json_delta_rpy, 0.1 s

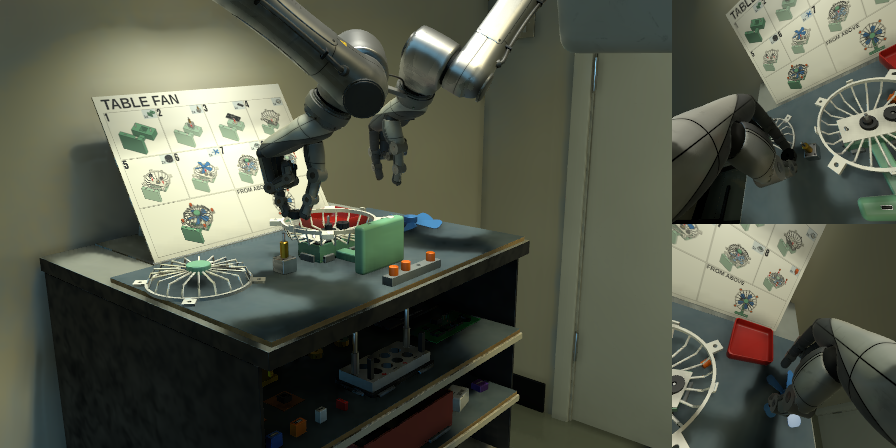R 650 -185 118, 0 1 -100, 96 -27 0, 26, tips 14 21 134, 17 79 136, 6 47 80, -11 43 71. L 566 83 114, 1 0 -100, -91 -41 -1, 7, tips 16 -33 134, 17 -64 135, 7 -48 68, -11 -47 60. Camera -245 675 346, 75 -62 -25, -64 -77 -2

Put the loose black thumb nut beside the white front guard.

{"right": {"position": {"x": -4.2, "y": 22.5, "z": 0.0}, "rotation": {"roll": 0.0, "pitch": 0.1, "yaw": -4.7}, "grip": 0.17, "thumb": {"thumb_x": 0.4, "thumb_y": 2.1, "thumb_z": 0.5}}, "left": {"position": {"x": -11.1, "y": 15.5, "z": -2.8}, "rotation": {"roll": 0.1, "pitch": 0.1, "yaw": -8.4}, "grip": 0.00, "thumb": {"thumb_x": 0.0, "thumb_y": -0.9, "thumb_z": -0.2}}}
